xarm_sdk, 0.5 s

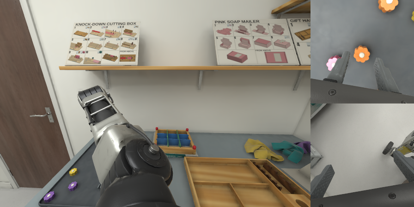R 272 -289 341, -32 -34 -88, -73 68 0, 110. L -156 733 58, -9 15 -98, 84 54 1, 45. Base. Head 80 18. Camera 56 92 540, 17 94 -31, 98 -17 0
right.set_servo_cartesian([272.3, -289.1, 341.3, 179.7, -27.9, -133.0])
right.set_gripper_position(850)
left.set_servo_cartesian([-156.0, 732.9, 58.5, 179.7, -10.2, 122.6])
left.set_gripper_position(351)
base.move(0.0, 0.0, 0.0)
head.move(80.0, 17.9)

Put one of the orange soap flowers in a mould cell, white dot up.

right.set_servo_cartesian([272.5, -289.1, 341.2, 179.7, -27.9, -133.0])
left.set_servo_cartesian([-157.2, 733.6, 46.3, 179.8, -10.3, 122.5])
head.move(79.9, 17.9)
